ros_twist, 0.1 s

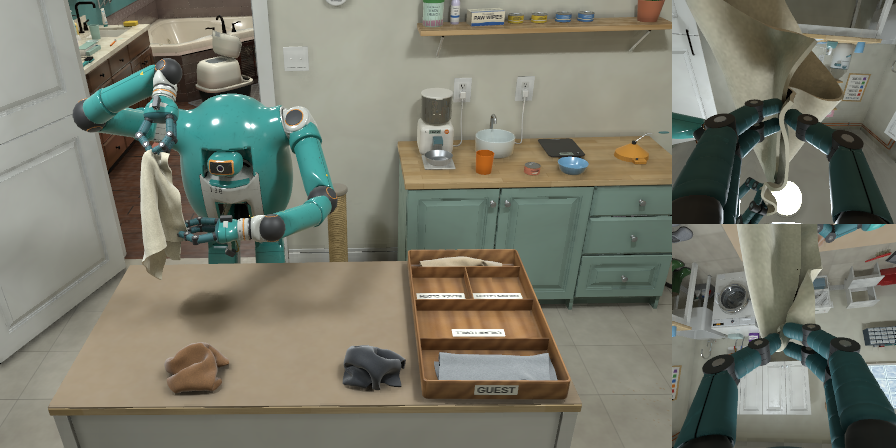R 560 -95 1301, 76 -8 -65, 10 100 0, 0, tips 0 -10 143, 12 7 145, -12 6 145. L 595 -47 1081, 4 -100 0, 100 4 0, 1, tips 0 9 143, 12 -9 145, -12 -9 145. Base. Camera 2011 377 1878, -87 -1 -48, 0 100 -3

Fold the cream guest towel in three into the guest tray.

right_twist: {linear: {x: 0.000, y: 0.000, z: 0.000}, angular: {x: 0.00, y: 0.00, z: 0.00}}
right_gripper: {position: 0.000}
right_thumb: {thumb_x: 0.000, thumb_y: 0.000, thumb_z: 0.000}
right_index: {index_x: 0.000, index_y: 0.000, index_z: 0.000}
right_middle: {middle_x: 0.000, middle_y: 0.000, middle_z: 0.000}
left_twist: {linear: {x: 0.000, y: 0.000, z: 0.000}, angular: {x: 0.00, y: 0.00, z: 0.00}}
left_gripper: {position: 0.000}
left_thumb: {thumb_x: 0.000, thumb_y: 0.000, thumb_z: 0.000}
left_index: {index_x: 0.000, index_y: 0.000, index_z: 0.000}
left_middle: {middle_x: 0.000, middle_y: 0.000, middle_z: 0.000}
cmd_vel: {linear: {x: 0.000, y: 0.000}, angular: {z: 0.00}}
